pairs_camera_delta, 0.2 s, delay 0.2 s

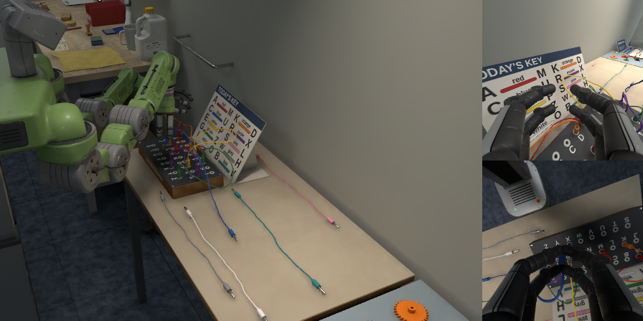R -271 -97 1894, -8 88 47, -17 -48 86, 0, tips 18 -6 145, 18 5 145, -18 7 146, -18 -10 147. L -211 -217 2080, 91 41 -10, -30 46 -84, 21, tips 18 19 147, 18 -19 146, -18 -19 147, -18 19 146. Base. Camera 1051, 1 -87 -49

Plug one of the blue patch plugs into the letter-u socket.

R: position x=-26 y=-24 z=+40 rotation rx=+5.0 ry=-14.7 rz=-21.6 thumb thumb_x=+0 thumb_y=+11 thumb_z=-6 index index_x=+0 index_y=-18 index_z=-10 middle middle_x=+0 middle_y=-21 middle_z=-11 ring ring_x=+0 ring_y=+22 ring_z=-11 | L: position x=+0 y=+0 z=+0 rotation rx=+0.0 ry=+0.1 rz=+0.0 thumb thumb_x=+0 thumb_y=+0 thumb_z=+0 index index_x=+0 index_y=+0 index_z=+0 middle middle_x=+0 middle_y=+0 middle_z=+0 ring ring_x=+0 ring_y=+0 ring_z=+0 | base forward=+0 left=+0 turn_left=+0.0
